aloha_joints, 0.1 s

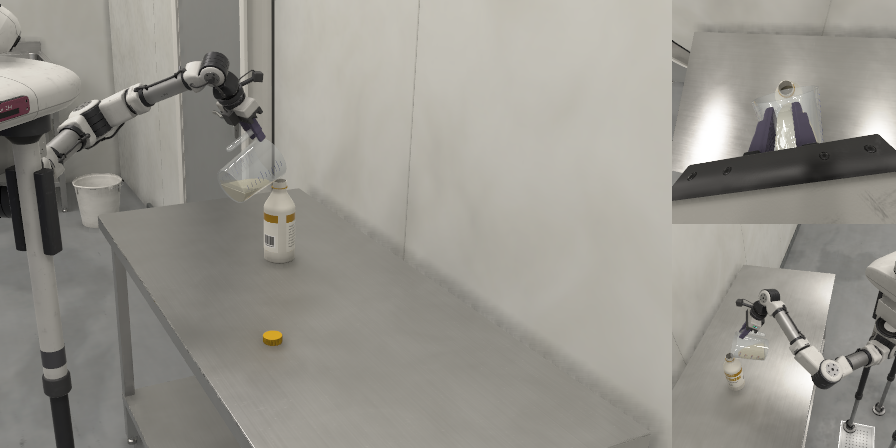R joints -10 100 65 95 -72 -95 125, 744 -355 368, 52 -26 -82, -45 -90 0, 22. Torso joints 690. Camera -1137 -1161 899, 89 28 -35, 31 -95 3
[-0.176, 1.751, 1.135, 1.652, -1.261, -1.654, 2.176, 0.20, 0.690]

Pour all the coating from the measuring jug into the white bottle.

[-0.180, 1.773, 1.143, 1.640, -1.286, -1.643, 2.175, 0.00, 0.685]
